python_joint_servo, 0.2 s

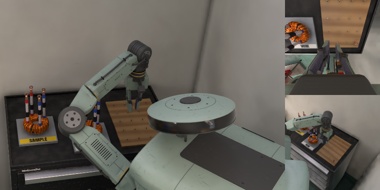R joints -10 113 58 100 -121 -115 -63, 506 -292 147, 1 0 -100, -65 -76 0, 18. Torso joints 619. Base. Camera -288 1022 1244, 41 -72 -56, -83 -56 10
arm.servo_j([-0.173, 1.972, 1.010, 1.745, -2.107, -1.999, -1.100])
arm.gripper.move(0.018)
torso.move(0.619)
base.move(0.000, 0.000, 0.000)

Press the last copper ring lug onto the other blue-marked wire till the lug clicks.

arm.servo_j([-0.162, 1.983, 1.030, 1.767, -2.122, -1.969, -0.966])
